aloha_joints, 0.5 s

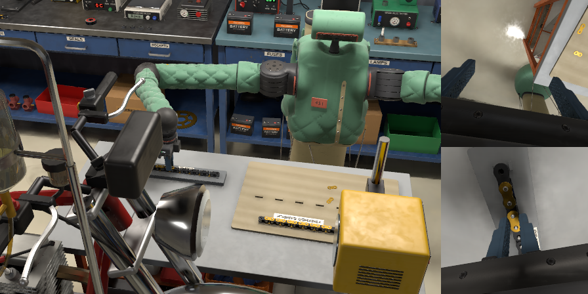R joints 85 89 -73 114 -85 101 -60, 581 -603 45, 0 0 -100, -100 6 0, 15. L joints 115 65 -83 106 110 -115 45, 647 425 280, 0 0 -100, 0 -100 0, 110. Torso joints 482. Base. Camera 2142 -201 1342, -79 -11 -60, -12 99 -1
[2.011, 1.143, -1.446, 1.847, 1.913, -2.012, 0.793, 1.00, 1.479, 1.549, -1.268, 1.992, -1.485, 1.762, -1.055, 0.14, 0.482, 0.000, 0.000, 0.000]

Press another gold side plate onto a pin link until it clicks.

[2.011, 1.143, -1.446, 1.847, 1.913, -2.012, 0.793, 1.00, 1.478, 1.550, -1.268, 1.991, -1.485, 1.761, -1.057, 0.28, 0.482, 0.000, 0.000, 0.000]
